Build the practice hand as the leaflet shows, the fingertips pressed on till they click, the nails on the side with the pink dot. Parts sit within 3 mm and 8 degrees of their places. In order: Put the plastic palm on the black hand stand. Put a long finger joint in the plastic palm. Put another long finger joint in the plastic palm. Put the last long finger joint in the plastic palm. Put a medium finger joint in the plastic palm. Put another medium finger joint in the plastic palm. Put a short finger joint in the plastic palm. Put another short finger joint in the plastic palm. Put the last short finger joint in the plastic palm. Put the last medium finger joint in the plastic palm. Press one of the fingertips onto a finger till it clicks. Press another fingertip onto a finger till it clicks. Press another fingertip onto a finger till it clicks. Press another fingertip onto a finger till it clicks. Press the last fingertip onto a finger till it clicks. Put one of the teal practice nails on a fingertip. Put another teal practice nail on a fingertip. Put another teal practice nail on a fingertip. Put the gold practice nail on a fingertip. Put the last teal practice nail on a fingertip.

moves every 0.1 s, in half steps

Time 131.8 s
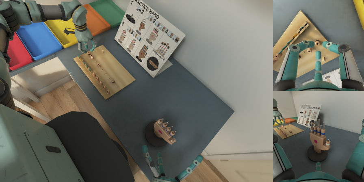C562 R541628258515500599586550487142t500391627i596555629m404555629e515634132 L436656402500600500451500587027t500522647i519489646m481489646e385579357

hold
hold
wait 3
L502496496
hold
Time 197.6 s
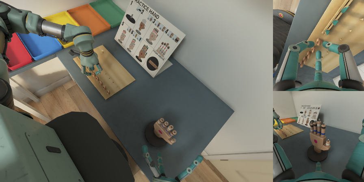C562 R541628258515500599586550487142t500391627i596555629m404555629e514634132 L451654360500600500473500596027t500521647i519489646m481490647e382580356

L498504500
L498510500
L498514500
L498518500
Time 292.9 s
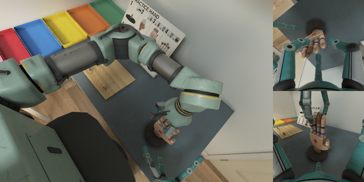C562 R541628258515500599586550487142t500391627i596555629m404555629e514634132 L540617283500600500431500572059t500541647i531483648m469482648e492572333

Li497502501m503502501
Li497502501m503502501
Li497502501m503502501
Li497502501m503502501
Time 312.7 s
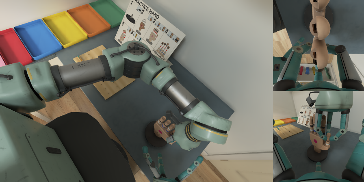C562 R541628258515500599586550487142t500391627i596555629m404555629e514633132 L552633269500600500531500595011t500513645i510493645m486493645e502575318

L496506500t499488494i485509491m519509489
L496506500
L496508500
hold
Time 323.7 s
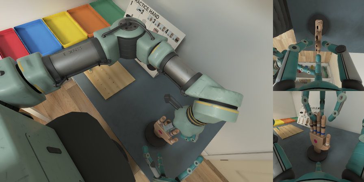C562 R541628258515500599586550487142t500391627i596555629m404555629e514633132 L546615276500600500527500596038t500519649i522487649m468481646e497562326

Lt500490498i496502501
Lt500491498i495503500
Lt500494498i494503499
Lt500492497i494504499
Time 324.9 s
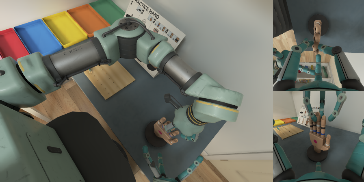C562 R541628258515500599586550487142t500391627i596555629m404555629e514633132 L546615277500600500527500596028t500506645i520487651m468481646e497562326

L500496504
L502498504
L502496504
L502496504
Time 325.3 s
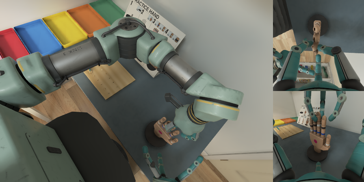C562 R541628258515500599586550487142t500391627i596555629m404555629e514633132 L547615277500600499527501596028t500504644i520485651m468481646e497562326

hold
hold
hold
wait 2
Lt500503502i496504499
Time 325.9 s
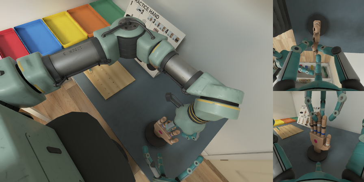C562 R541628258515500599586550487142t500391627i596555629m404555629e514633132 L547615278500600499527501596028t500504644i520485651m468481646e497562326

Lt500501500i499500500
Lt500501500i501499500m499499500
Lt500501499i502498500m497498500
L496498500t500503499i503498499m496498500
L494498498t500511500i507497498m493496500
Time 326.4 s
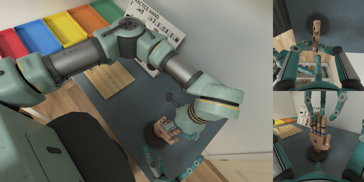C562 R541628258515500599586550487142t500391627i596555629m404555629e514633132 L547615278500600500527500596033t500507644i522484651m466480646e497562326

L492498496t500523501i511496496m487493500
L492496496t500525502i511496496m487493500
L490496495t500520501i506498497m492496500
L490496495t500511501i502500499m499499500
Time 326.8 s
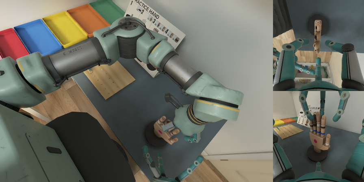C562 R541628258515500599586550487142t500391627i596555629m404555629e514633132 L546615277500600500527500596066t500532646i532480647m454473647e497562326

L492496498m503502500
Lm505503500
Lm506504500
Lm506504500
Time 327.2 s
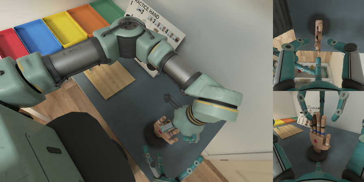C562 R541628258515500599586550487142t500391627i596555629m404555629e514633132 L546615276500600500527500596066t500536647i532481647m458476647e497562326

Lm507504500
Lm507504500
Lm507504500
hold
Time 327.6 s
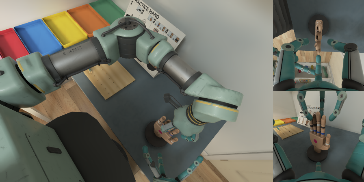C562 R541628258515500599586550487142t500391627i596555629m404555629e514633132 L546615276500600500527500596060t500536647i532481647m465480647e497562326

L498494500
L498490500
L498482500
L496474500500502500500
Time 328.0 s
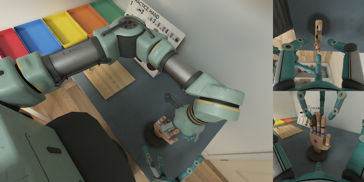C562 R541628258515500599586550487142t500391627i596555629m404555629e514633132 L546613276500600500527500596058t500536647i532481647m468482647e497561326

L492468500
L488464499500504500500
L488466501e498488502
L490474505e496490504
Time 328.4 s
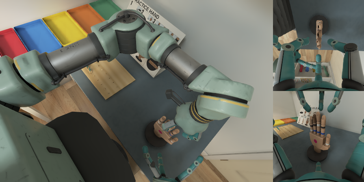C562 R541628258515500599586550487142t500391627i596555629m404555629e514633132 L545608276500600500529500596058t500536647i532481647m468482647e496557326

L490484505e496494504
L492490506500502500500e498494502
hold
hold
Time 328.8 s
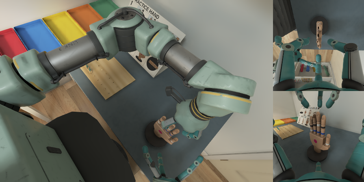C562 R541628258515500599586550487142t500391627i596555629m404555629e514633132 L544605277500600500530500595058t500536647i532481647m468482647e495556327

hold
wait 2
Lt500495500i495503500m505502500
hold
Lt500495500m505502500
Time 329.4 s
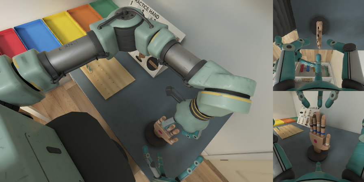C562 R541628258515500599586550487142t500391627i596555629m404555629e515633132 L544606277500600500530500595051t500533647i529483647m471483647e495556327

Lt500495500i495503500m504503500
Lt500495500i495503500m504503500
Lt500495500i495503500m504503500
Lt500495500i495503500m504503500
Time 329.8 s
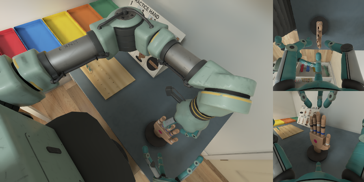C562 R541628258515500599586550487142t500391627i596555629m404555629e514633132 L544606277500600500530500595040t500527646i524486647m475486647e495556327

Lt500495500i495503500m504502500
Lt500495500i495503500m504502500
Lt500495500i495503500m505502500
Lt500495500i495503500m504502500
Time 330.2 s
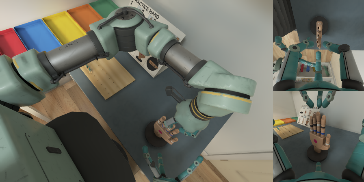C562 R541628258515500599586550487142t500391627i596555629m404555629e514633132 L544606277500600500530500595028t500521646i519489647m480488647e495556327

Lt500495500i495503500m504503500
Lt500495500i495503500m504503500
Lt500495500i495503500m504503500
Lt500495500i495503500m505502500
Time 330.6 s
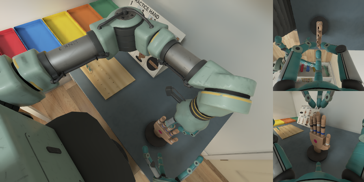C562 R541628258515500599586550487142t500391627i596555629m404555629e514633132 L544606277500600500530500595016t500515647i513492647m484491647e495556327

Lt500495500i495503499m505502500
Lt500496500m505503500
Lm505503500
Lt500497499i495503498m504503498
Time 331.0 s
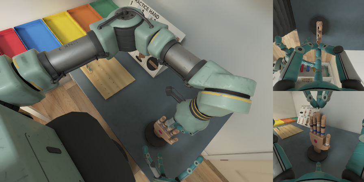C562 R541628258515500599586550487142t500391627i596555629m404555629e514633132 L544606277500600500530500595005t500510647i509495646m490494647e495556327

Lt500499500i500501500m502501499
Lm501500500
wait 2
L496502500
L496506500
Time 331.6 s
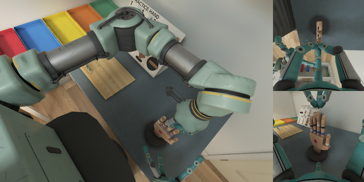C562 R541628258515500599586550487142t500391627i596555629m404555629e514633132 L544606277500600500530500595003t500509647i508496646m492495647e495556327

L496508502
L496506502
L496506500
L498504500
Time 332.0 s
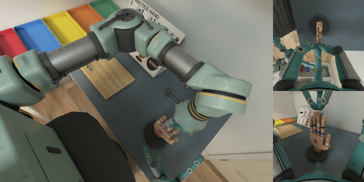C562 R541628258515500599586550487142t500391627i596555629m404555629e514633132 L544607277500600500530500595003t500509647i508496646m492495647e495557328

L498502500
hold
hold
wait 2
L496500500
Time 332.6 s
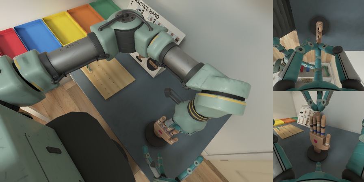C562 R541628258515500599586550487142t500391627i596555629m404555629e514633132 L544608277500600500530500595003t500509647i508496646m492495647e495558328

L496502500
L496502500
L496502500
L496502502
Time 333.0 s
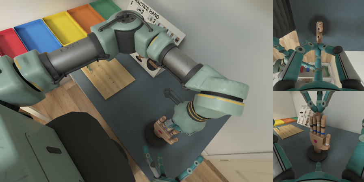C562 R541628258515500599586550487142t500391627i596555629m404555629e514633132 L544609277500600500530500595003t500509647i508496646m492495647e495558328

L496504502
L496504502
L496502502
L498496500
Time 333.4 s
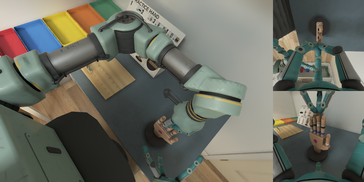C562 R541628258515500599586550487142t500391627i596555629m404555629e514633132 L544610277500600500530500595003t500509646i508496646m492495647e495559328

L498496500m500501500
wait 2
L496498500
Lt500501500
hold
L498498500
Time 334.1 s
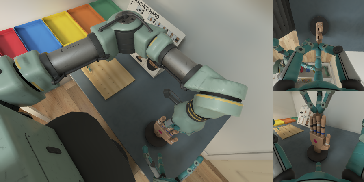C562 R541628258515500599586550487142t500391627i596555629m404555629e514633132 L544609277500600500530500595003t500510647i508496646m492495647e495559328

L500500502
L502500502t500499500
hold
L500500502
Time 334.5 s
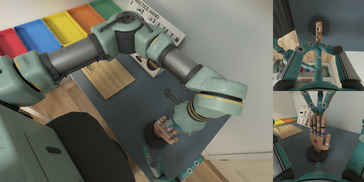C562 R541628258515500599586550487142t500391627i596555629m404555629e514633132 L544610278500600500530501595003t500510647i508496646m492495647e495559328

hold
L500500504i500499500
hold
hold
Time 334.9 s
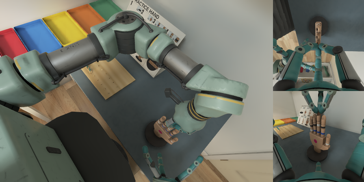C562 R541628258515500599586550487142t500391627i596555629m404555629e515633132 L545610278500600500530500595003t500509647i509495646m492495647e495559328

L498500500
hold
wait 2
Li499500500m499500499
L498500502
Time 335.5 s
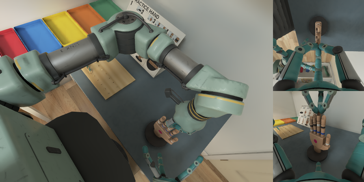C562 R541628258515500599586550487142t500391627i596555629m404555629e515633132 L545610278500600500530500595003t500509647i508495646m492495646e496559328

L498502502i499501501
hold
L498502500
L498504500m500500501
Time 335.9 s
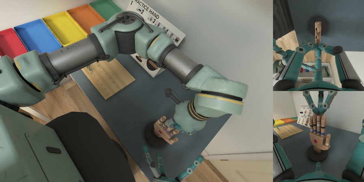C562 R541628258515500599586550487142t500391627i596555629m404555629e515633132 L545610278500600500530500595003t500509647i508495648m491495646e496559328

hold
L496504502i499502499m501500501
L496506502
hold
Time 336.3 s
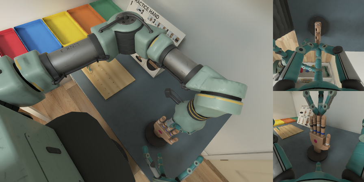C562 R541628258515500599586550487142t500391627i596555629m404555629e515633132 L545611278500600500530500595004t500510647i508495647m491495647e495559328

L496506500
L498508500i499502498m502501500
hold
L498508502
hold
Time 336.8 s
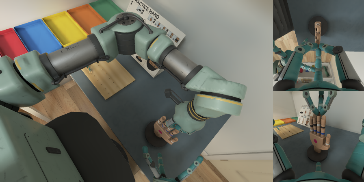C562 R541628258515500599586550487142t500391627i596555629m404555629e515633132 L545611278500600500530500595004t500510647i509494646m491495647e496559328

L496508502i499503499
Lm503501499
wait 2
L496504502i498503499
L496500500
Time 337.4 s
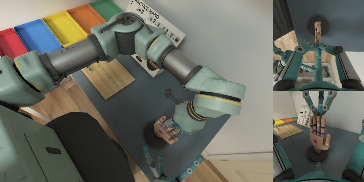C562 R541628258515500599586550487142t500391627i596555629m404555629e515633132 L545611278500600500530500595005t500510647i509495647m491495647e495560328

L496496500
L496492500t500498499i497504499
L496488500m504501498
L498486498t500497499
